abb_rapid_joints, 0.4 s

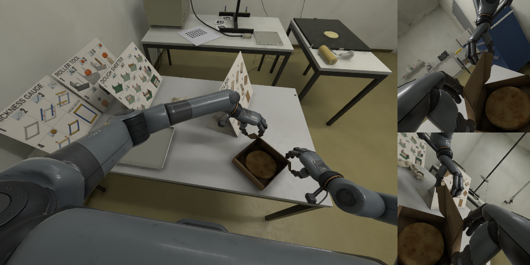R joints 58 105 -118 120 -73 -30 158, 419 -322 877, 33 8 -94, 92 22 34, 43, tips 17 17 124, 26 76 124, 6 77 125, -15 77 121. L joints 59 17 -62 68 106 -45 -58, 549 -174 878, -3 -34 -94, 7 94 -35, 42, tips 16 -17 124, 26 -76 124, 6 -76 124, -15 -76 121. Torso joints 697. Base. Camera 122 10 1441, 57 9 -82, 15 -99 0
T_ROB_R: MoveAbsJ [58.3,104.7,-117.9,119.9,-72.7,-29.7,158.0], vmax, fine, tool0;
T_ROB_R: g_MoveTo 42.8;
T_ROB_R: Set_thumb [16.9,17.2,123.6];
T_ROB_R: Set_index [26.2,76.3,124.2];
T_ROB_R: Set_middle [5.6,76.8,124.7];
T_ROB_R: Set_ring [-15.2,76.7,121.0];
T_ROB_L: MoveAbsJ [58.6,17.1,-62.4,68.5,105.5,-44.9,-58.4], vmax, fine, tool0;
T_ROB_L: g_MoveTo 42.3;
T_ROB_L: Set_thumb [16.3,-17.4,123.6];
T_ROB_L: Set_index [26.2,-76.0,124.3];
T_ROB_L: Set_middle [5.6,-76.4,124.4];
T_ROB_L: Set_ring [-15.2,-76.5,120.9];
Set_torso [696.9];
Set_base [0.0,0.0,0.0];

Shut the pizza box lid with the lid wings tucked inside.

T_ROB_R: MoveAbsJ [58.2,101.2,-117.7,120.3,-66.2,-31.9,152.1], vmax, fine, tool0;
T_ROB_R: g_MoveTo 42.4;
T_ROB_R: Set_thumb [17.0,17.1,123.6];
T_ROB_R: Set_index [26.2,76.1,124.2];
T_ROB_R: Set_middle [5.6,77.0,124.7];
T_ROB_R: Set_ring [-15.0,77.2,121.4];
T_ROB_L: MoveAbsJ [58.2,17.5,-64.8,71.9,103.6,-41.8,-55.0], vmax, fine, tool0;
T_ROB_L: g_MoveTo 42.6;
T_ROB_L: Set_thumb [16.4,-17.4,123.6];
T_ROB_L: Set_index [26.2,-77.0,124.3];
T_ROB_L: Set_middle [5.6,-76.5,124.3];
T_ROB_L: Set_ring [-15.0,-75.7,120.9];
